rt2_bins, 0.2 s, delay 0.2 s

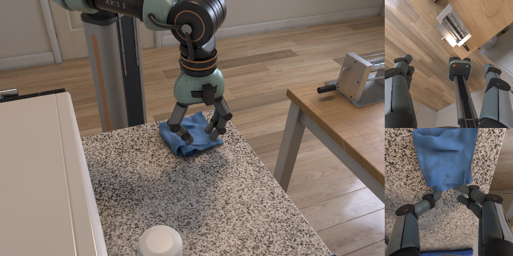R 394 -448 49, 3 5 -100, 68 73 5, 29, tips 0 -23 144, 12 23 146, -12 23 146. L 656 237 291, 0 0 -100, 0 -100 0, 126, tips 0 75 145, 12 -74 147, -12 -74 147. Camera 580 -924 474, -31 72 -63, 91 41 2

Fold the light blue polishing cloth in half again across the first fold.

0 128 128 122 128 128 129 190 128 126 128 128 128 128 128 129 128 128 128 128 128 128 128 0 128 128 128 128 128 128 128 128 128
